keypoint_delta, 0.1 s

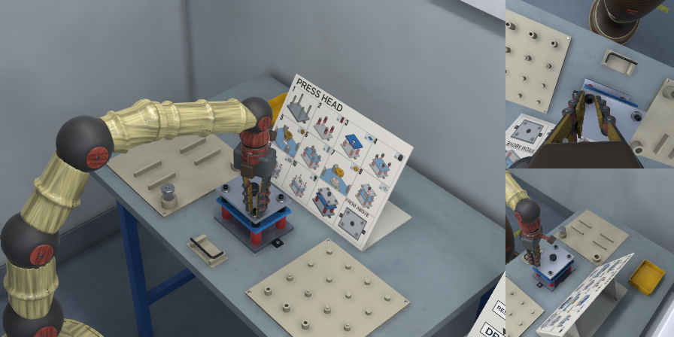R -9 1342 1420, 0 100 0, -90 0 44, 21. Base. Camera 1470, -1 65 76, 100 1 0

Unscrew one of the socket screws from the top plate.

R500500499485500502514499500 B500500500
